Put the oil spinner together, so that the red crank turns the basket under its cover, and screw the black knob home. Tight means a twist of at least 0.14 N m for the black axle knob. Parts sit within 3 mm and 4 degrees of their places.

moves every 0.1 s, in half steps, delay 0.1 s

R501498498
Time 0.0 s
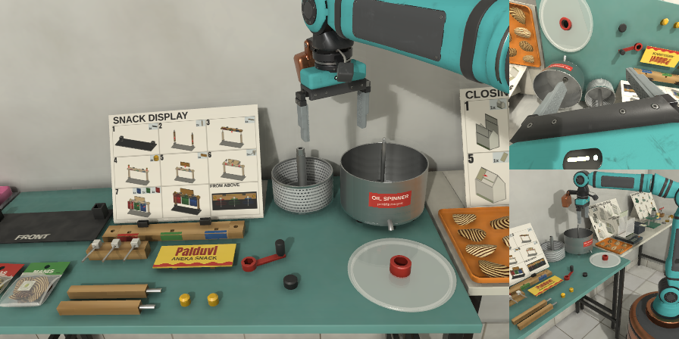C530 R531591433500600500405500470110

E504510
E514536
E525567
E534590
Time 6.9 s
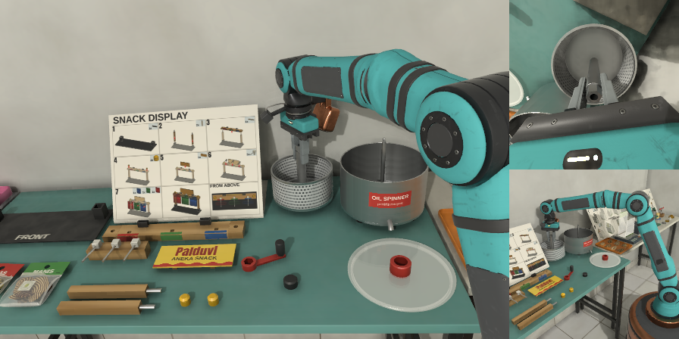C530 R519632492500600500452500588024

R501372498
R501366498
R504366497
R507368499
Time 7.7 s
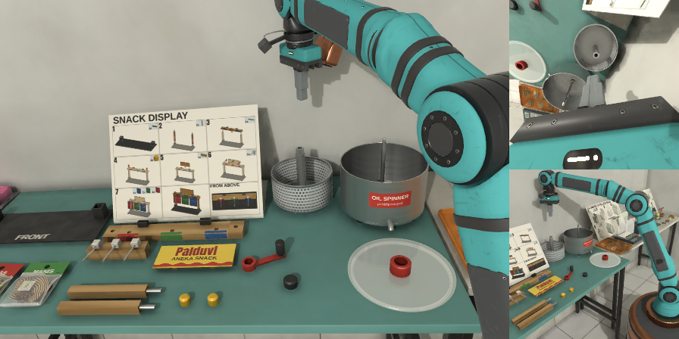C530 R522591492500600500452500588000

hold
R496518498500500500514
R494542499500500500530
R488578501
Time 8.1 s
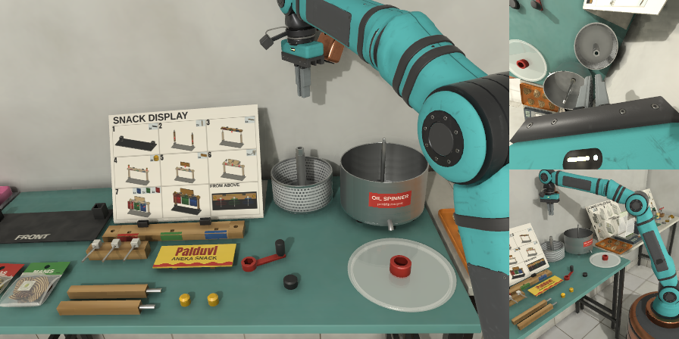C530 R522592492500600500452500588017

R486602501500500500521
R483616502
R483614502502500501508
R487592502
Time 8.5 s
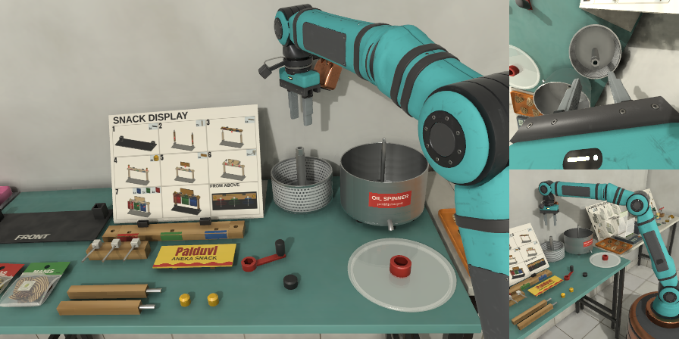C530 R520610493500600500452500588057

R491566500
R496534498
hold
hold
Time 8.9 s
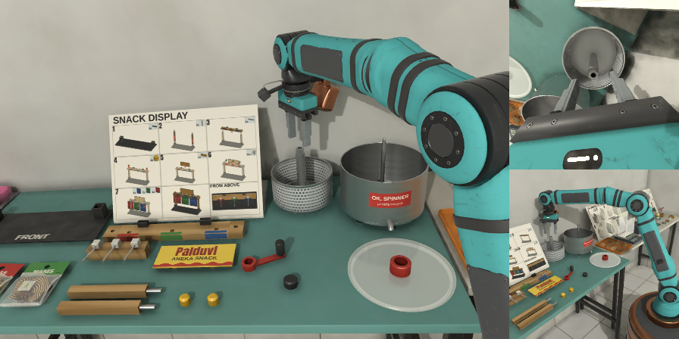C530 R518622493499600500452499588057

hold
R499516497500500500495
R499534497500500500490
R499548497
R502548496500500500497
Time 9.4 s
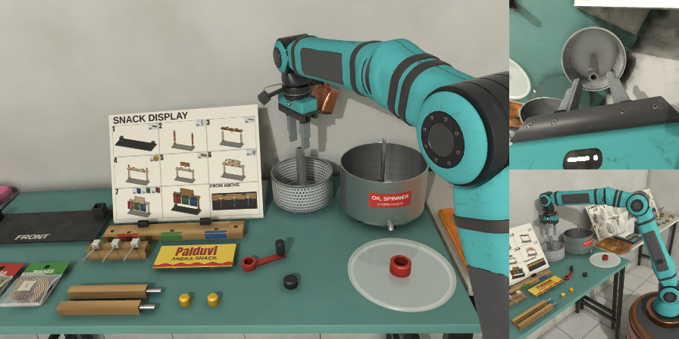C530 R518625493499600500452499588047

R502544496
R501542498500500500497
R501538498
R501534498
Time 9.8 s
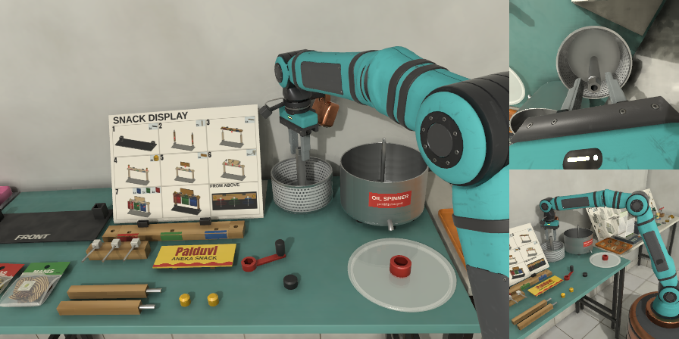C530 R518634493499600500452500588041

R501520498
hold
R501500498
R501498498501500498460
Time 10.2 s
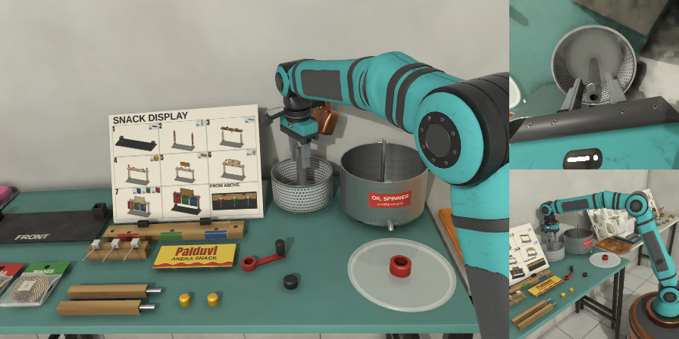C530 R518639493499600500452500588041

hold
R499498497500500500500
hold
hold
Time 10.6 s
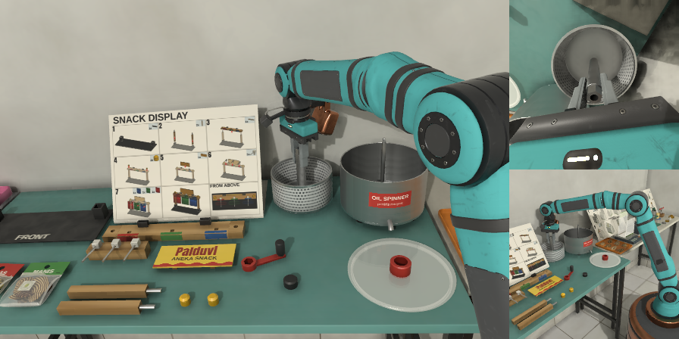C530 R518639493500600500452500588024

hold
R501478498
R501454498
R501418498
R501390498
R501374498
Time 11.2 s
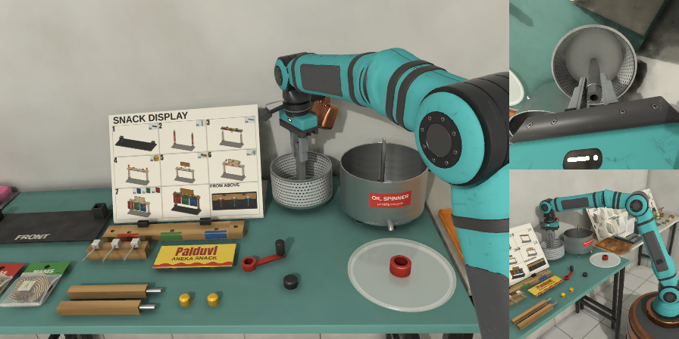C530 R518632493500600500452500588024

R503368499
R507368499
R514368499
R526372498
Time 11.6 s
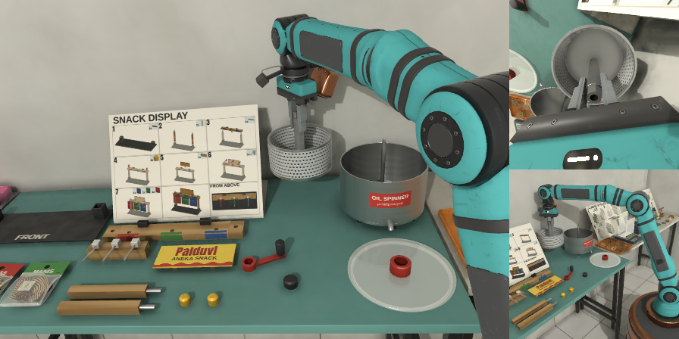C530 R518610493500600500452500588024

R539380499
R559404500
R574432501
R572464500
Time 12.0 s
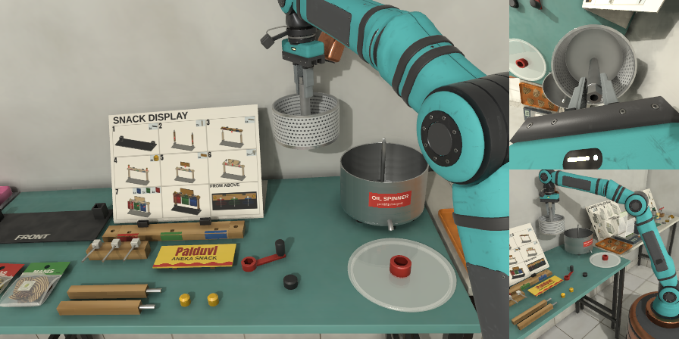C530 R525589493500600500452500588024

R556488501
R532498499
hold
hold
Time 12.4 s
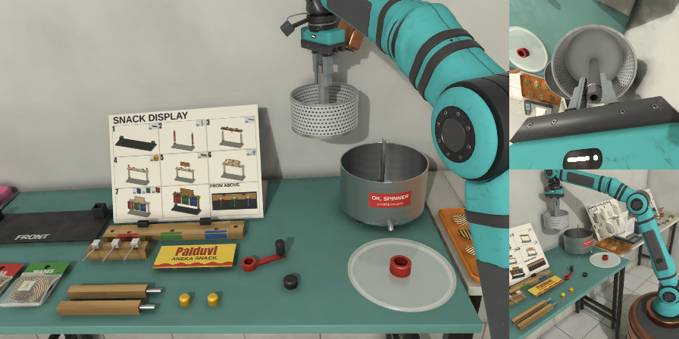C530 R536585493499600500452500588024

hold
R516496488
R534496480
R561494463
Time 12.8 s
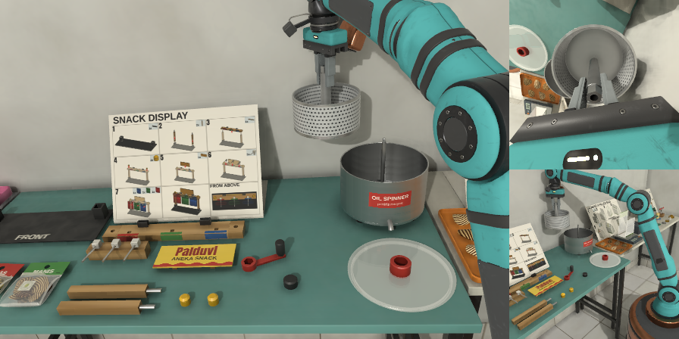C530 R538586492500600500452500588024

R578492451
R593494441
R599494440
R596494440
